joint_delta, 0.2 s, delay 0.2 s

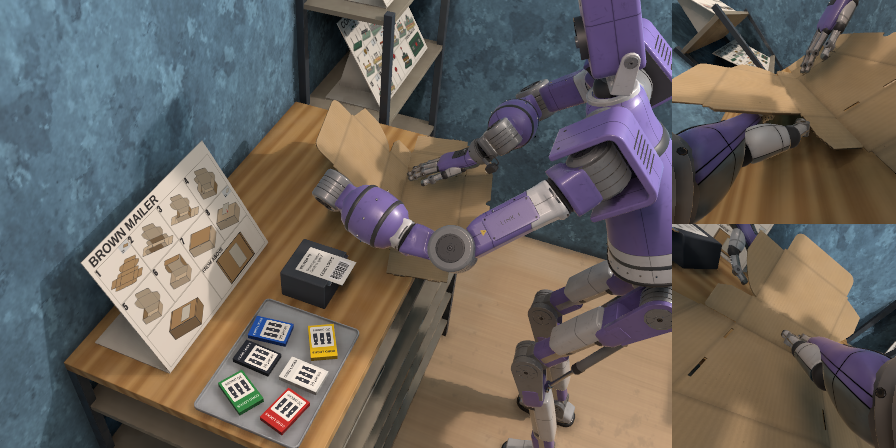R joints 67 30 -75 130 11 -100 76, 397 -20 854, 2 1 -100, 100 5 2, 29, tips 56 104 74, 27 143 97, 4 153 102, -18 145 98. L joints 74 33 -34 67 79 -81 -62, 582 206 863, 0 0 -100, -27 96 0, 61, tips 70 -72 89, 27 -144 97, 4 -153 102, -18 -145 97. Torso joints 429. Base. Camera 67 1389 2067, 30 -66 -68, -91 -41 0

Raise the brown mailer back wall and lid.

R473542430522397582506499t498501500i500500500m500500500r500500500 L500500500501500500500501t501501501i500499499m500500499
